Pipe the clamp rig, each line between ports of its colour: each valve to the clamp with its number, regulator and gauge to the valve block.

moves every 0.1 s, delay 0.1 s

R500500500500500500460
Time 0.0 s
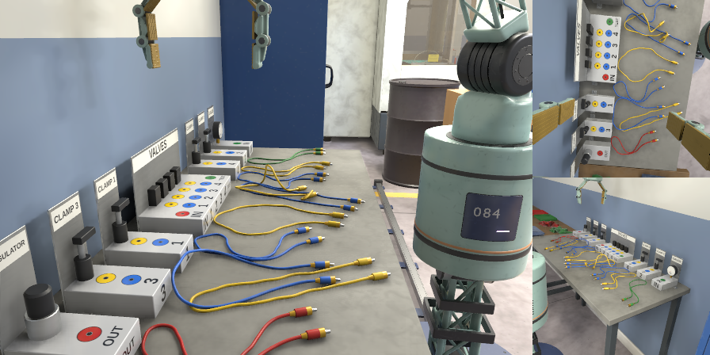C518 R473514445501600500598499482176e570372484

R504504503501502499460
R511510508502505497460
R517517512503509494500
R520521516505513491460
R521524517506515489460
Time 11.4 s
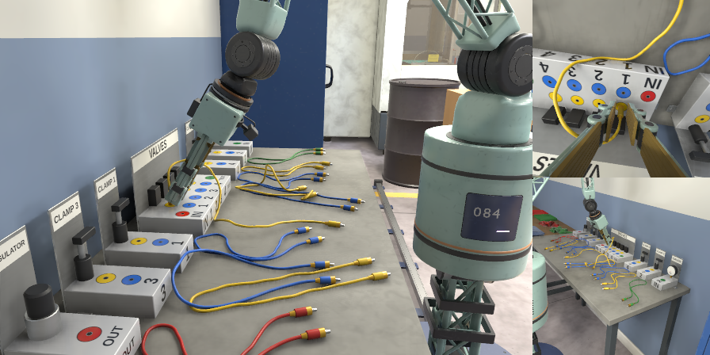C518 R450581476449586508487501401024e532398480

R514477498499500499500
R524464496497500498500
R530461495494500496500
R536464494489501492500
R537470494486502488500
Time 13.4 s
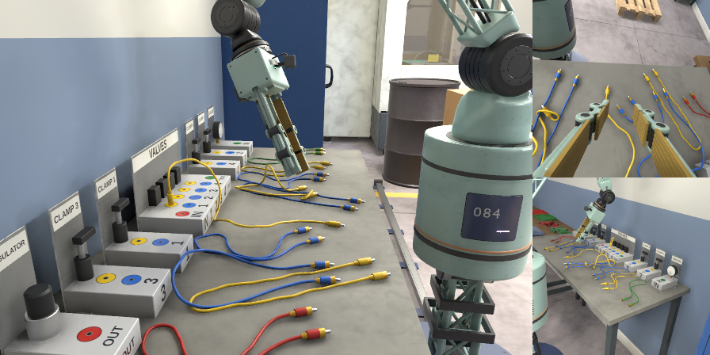C518 R516565469539584463462479410052e541387504

R520522498498498478500
R519523499499497478500
R517523499500497479500
R515523498500497481500
R513521498500497483500
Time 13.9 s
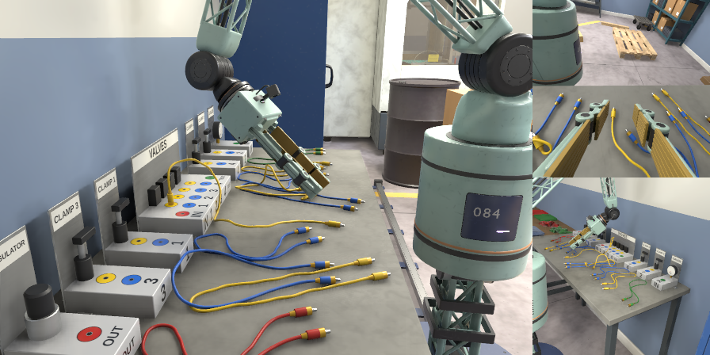C518 R526576468569564465460493409052e517410501

R510517498500497486500
R508513499500498490500
R507510500500499495500
R505509499500500498500
hold
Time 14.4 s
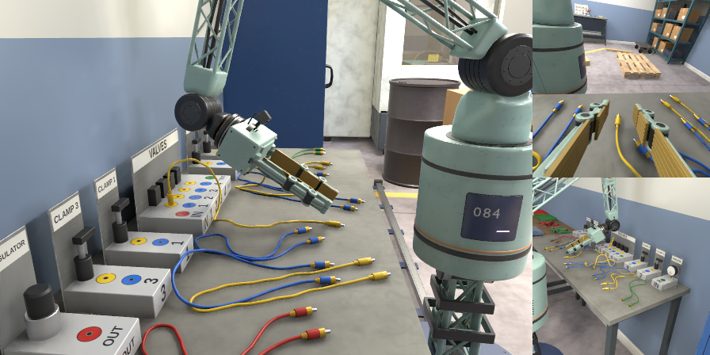C518 R531584468581550468463500407052e503429498

hold
R500500500
hold
R500502500500500500474
R501509500500499500500
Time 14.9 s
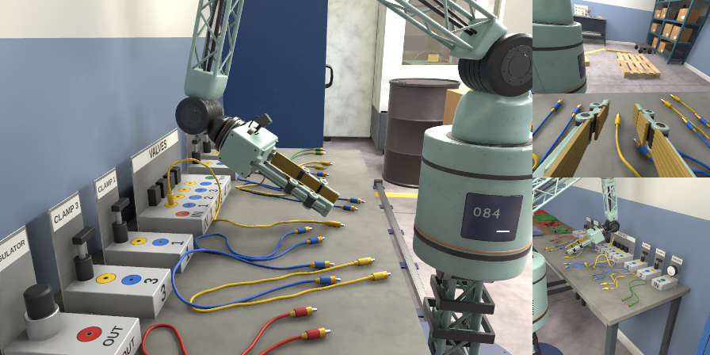C518 R531585467581549468463500407052e502431498

R502517500
R502519500500499500500
R501516500
R500512500
R500509500
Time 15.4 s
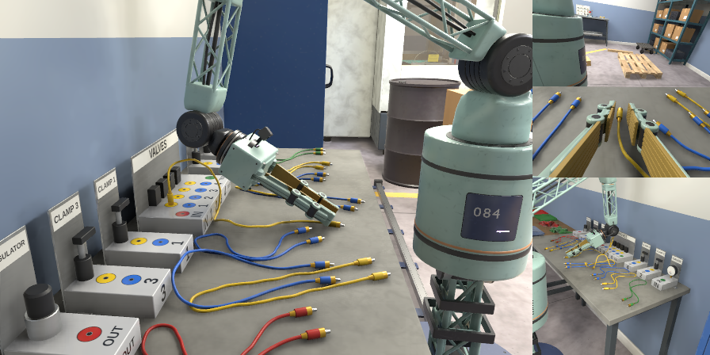C518 R532592467581549469464500407026e498437497

R500505501
hold
hold
R500500500500500501474
hold
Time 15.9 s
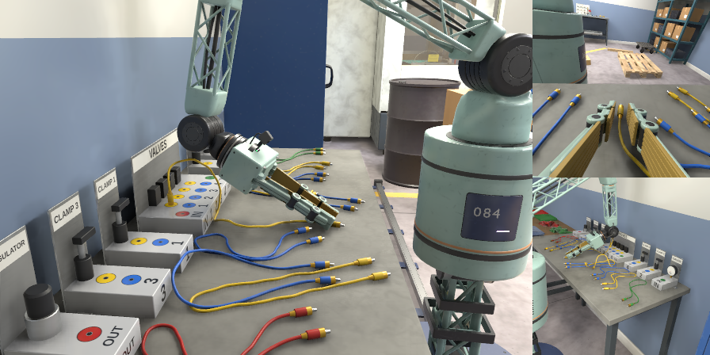C518 R532594467581549468464500407026e497439497

hold
hold
hold
hold
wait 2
R498490500500501502500
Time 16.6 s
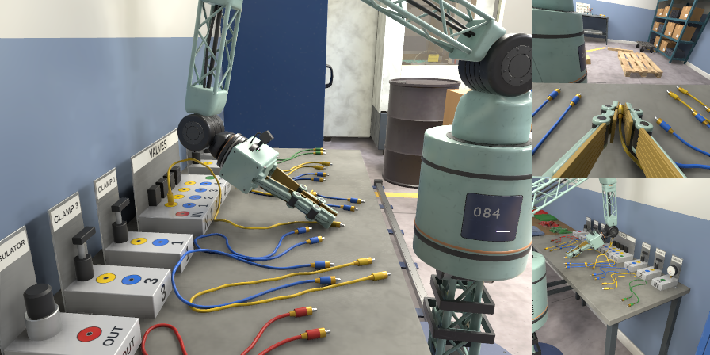C518 R532594467581550468464499407012e498438497

R496479500500502506500
R492471499499504512500
R489469496498505516500
R486470494498506517500
R484472493498505518500
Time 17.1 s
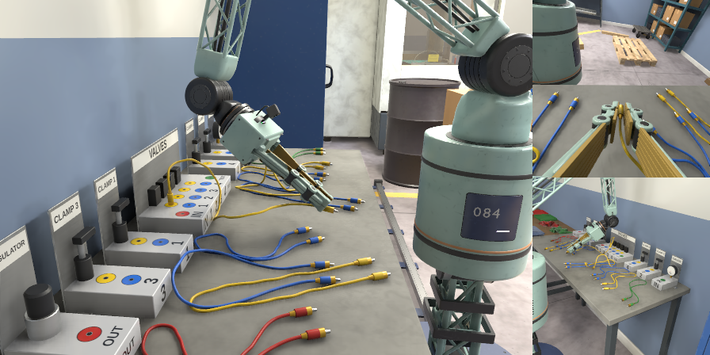C518 R528582466569563463459491409012e508421500

R481476492498504519500
R479478491499504519500
R478481491500504519500
R478482491501503519500
R478484489501502519500
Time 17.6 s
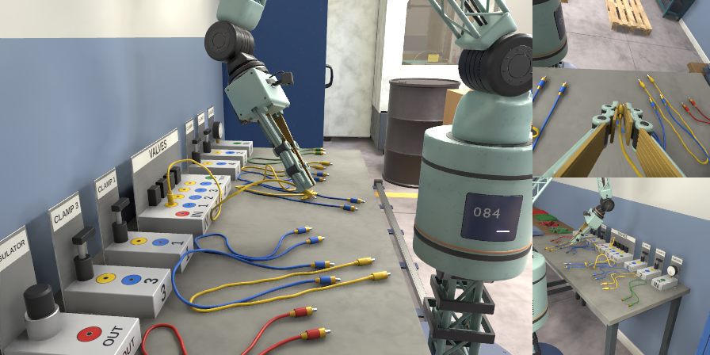C518 R517571462542581458459476412012e530396501

R478484486501502520500
R477486485502502520500
R475487486503501520500
R473489484504500520500
R471490482505500520500
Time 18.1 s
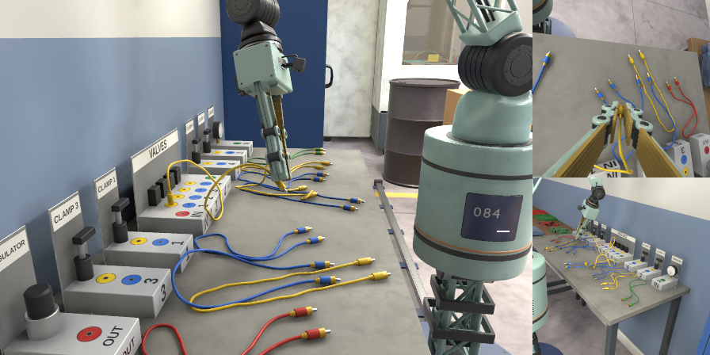C518 R505563455512591461467467412012e549382497

R471491481506500520500
R469493481506500519500
R468496479507499519500
R467499477508499519500
R466502475510499518500
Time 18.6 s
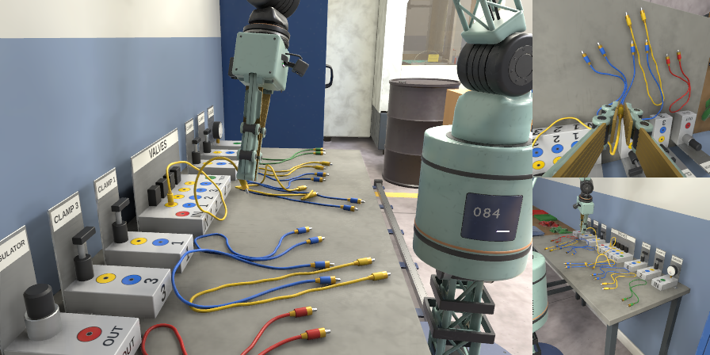C518 R489560445483594472479468407012e560377487

R462505473511499518500
R459512472512499517500
R458517472513499516500
R455519475515501515500
R454523480515502513500
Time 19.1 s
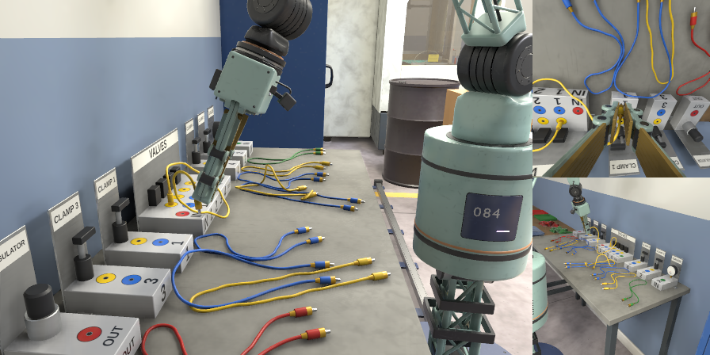C518 R469566433458590490489484402012e555384469

R455523489510502510500
R459518497505501506500
R465512501
R472509501
R481505500
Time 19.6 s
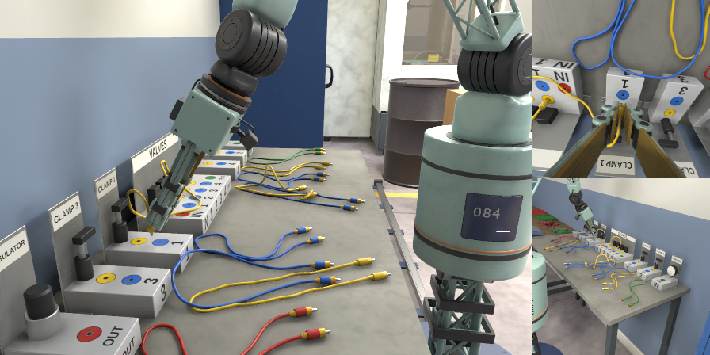C518 R449576430449586503487496401012e543399455

R488503500
R494501499
hold
hold
hold
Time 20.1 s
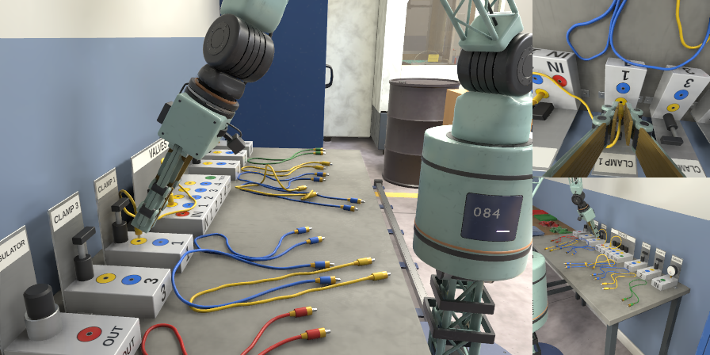C518 R445577430448586502487495401012e539401455

R499501500
R498502500501500500500
R498504500503500500500
R499505500
R499506500
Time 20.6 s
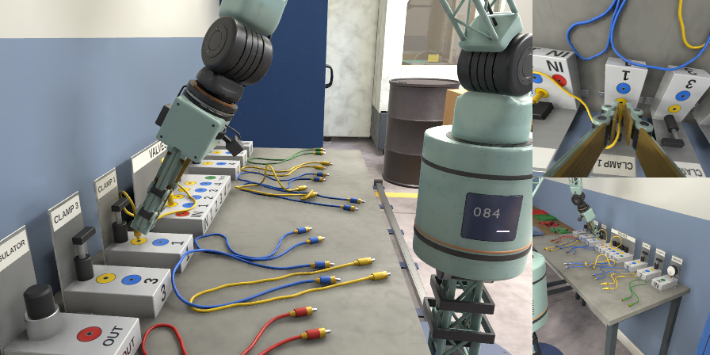C518 R444578430449586504488497401012e539402454

R499506500
R499506500
R500507500
R500508500
R500509500
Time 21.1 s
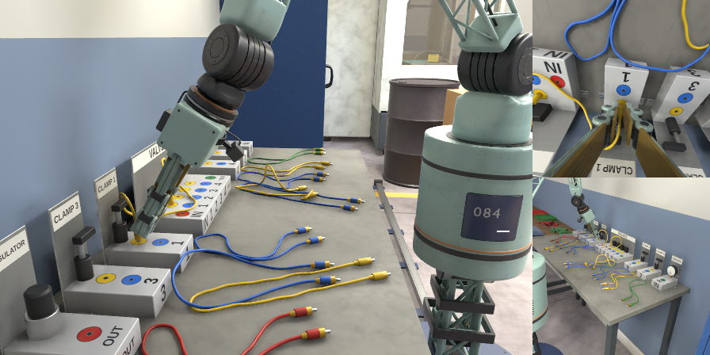C518 R444580430448585505487498401012e537404453

hold
hold
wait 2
R500506500
R500507500
hold
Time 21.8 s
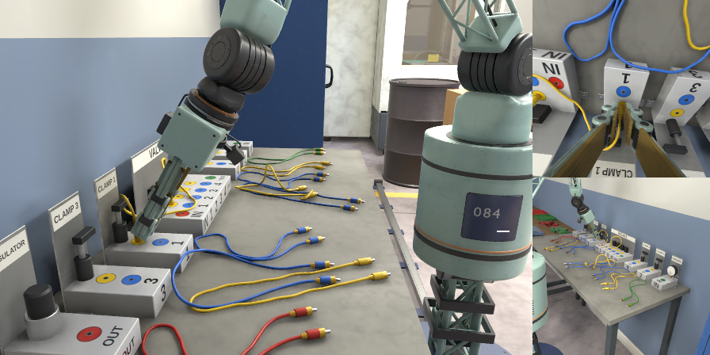C518 R444581430447585505487498401012e537405452

hold
R500506500500499498514
R500505500500499498512
R500504500
hold
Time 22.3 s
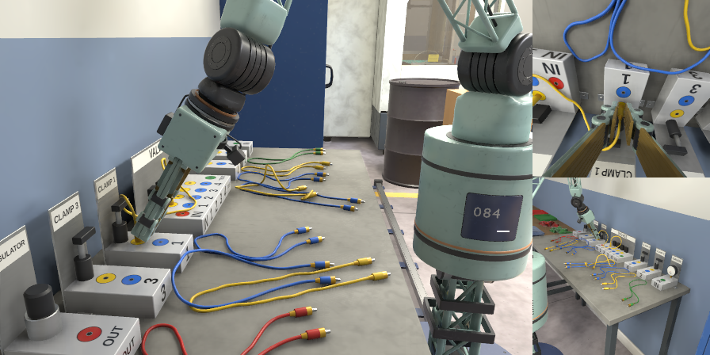C518 R444582430448585505488498401018e537405452

R501499501499500500500
hold
hold
hold
hold
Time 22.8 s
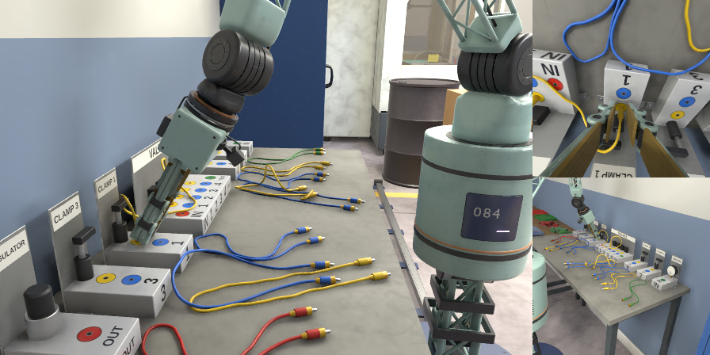C518 R444582430448585504488498401024e536405453

hold
R507489499
R515478498
R526464497499498499500
R533461497497495498500
R541461498494491496500
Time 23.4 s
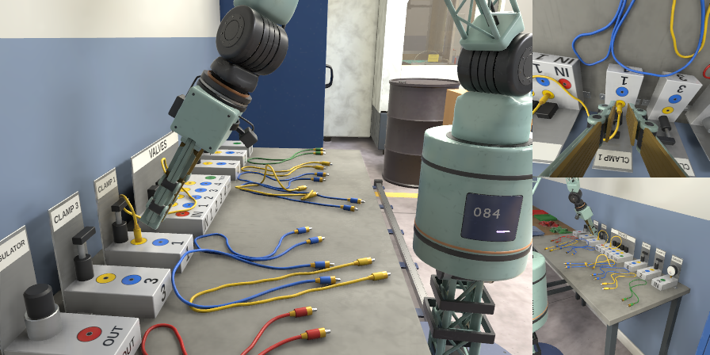C518 R452572429448586502490496401024e543398455

R545465498492488494500
R547474505492487491500
R548482513493488489500
R538492520494492489500
R526501523496495490500
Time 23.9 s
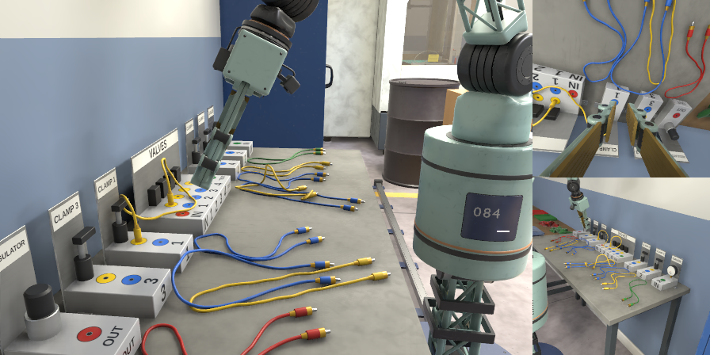C518 R474555431459590483508485401024e562379470

R519507525497496490500
R519507527497497490500
R520506537498497488500
R521508548498496486500
R520508556498495484500
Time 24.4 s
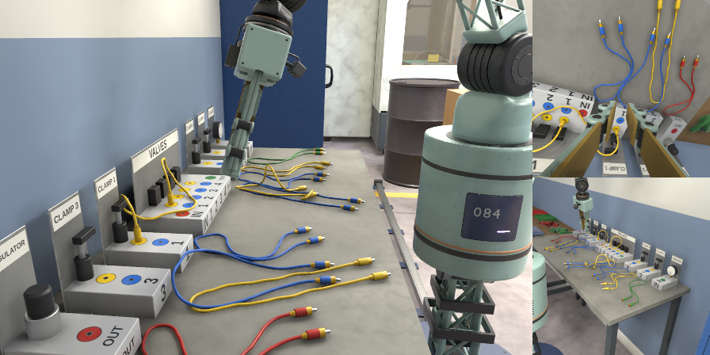C518 R485556445475594476511478403024e564375483

R519507556499495483500
R517508555502494482500
R517508555504494481529
R517509555506494481500
R518508553508493481500
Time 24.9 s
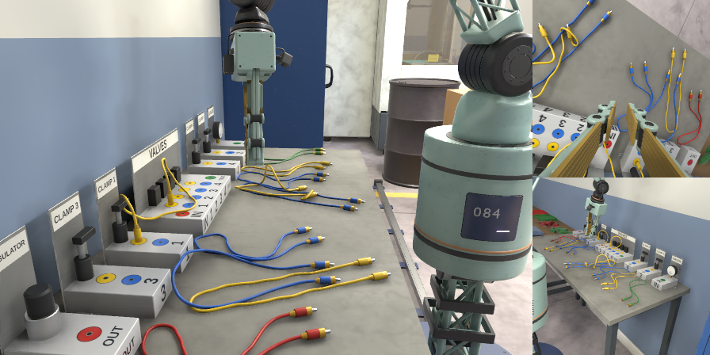C518 R493559471501596473514473405024e556378501

R517509549510492481500
R515508546511492482500
R515509543512492483500
R515510542512492483500
R515513539513491483500
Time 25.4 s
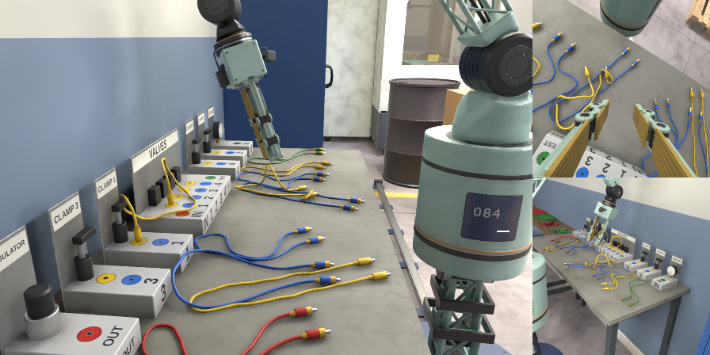C518 R503564497535593489520481404053e542386508

R514514538513491483500
R514516534513491484500
R514518532513491484500
R514519528513491484500
R513519524513490485500
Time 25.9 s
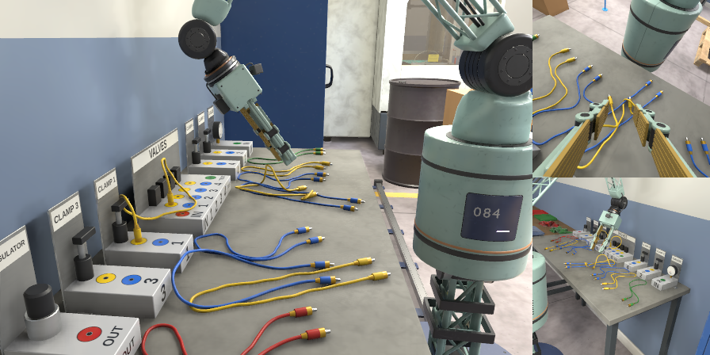C518 R511571515560579512529492405053e525401508

R513519518512490486500
R512519513511491487500
R509518509509492489500
R507516505506494492500
R506512501504496495500
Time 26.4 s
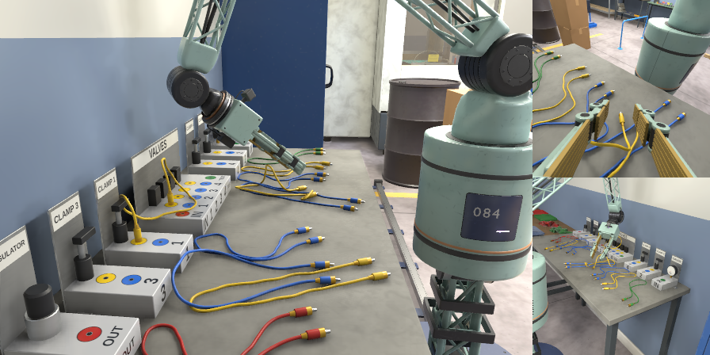C518 R517581523572561532541499409053e509420501

R505510500502497497500
R503506499
hold
hold
R501504498500494500473
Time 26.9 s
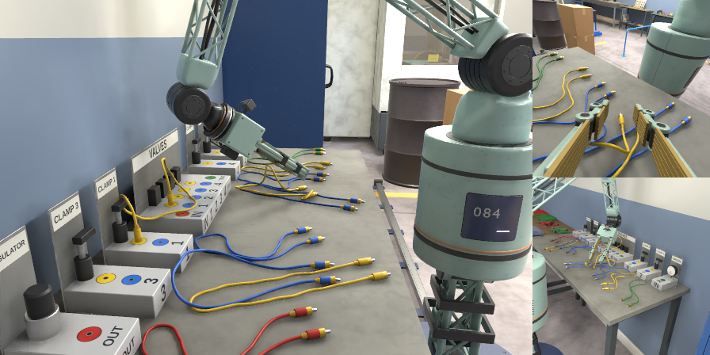C518 R519584523574557536544500410053e505427497

R503509496500488500500
R505513495500486500500
R505515498500487500500
R503516499500492501500
R502514499
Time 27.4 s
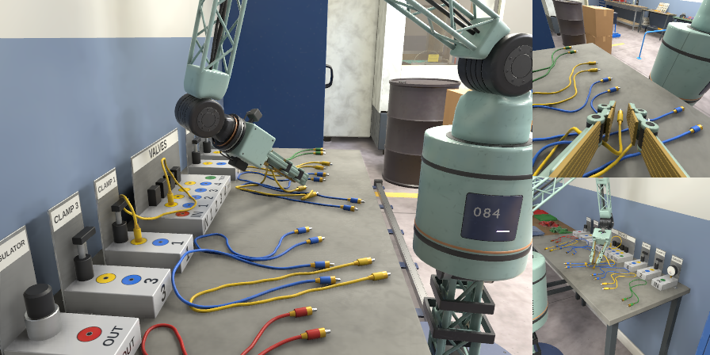C518 R520589522567557548559499419026e504429488

R500510500
R498507500
R499504499500500500500
R500502500
hold
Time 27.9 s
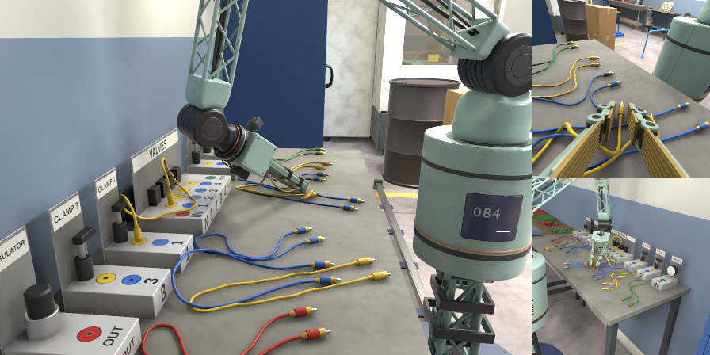C518 R521594521565557550561500421026e503432486

R500500501500500500474
hold
R500500500
hold
hold
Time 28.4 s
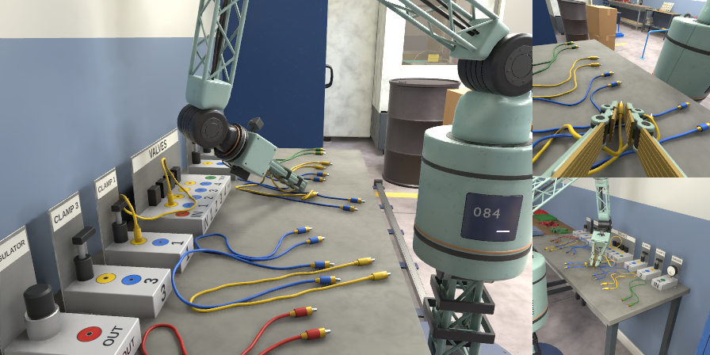C518 R521594522565557550561500421012e502433486

hold
hold
hold
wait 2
R499490500498501503500
R499479501497502507500
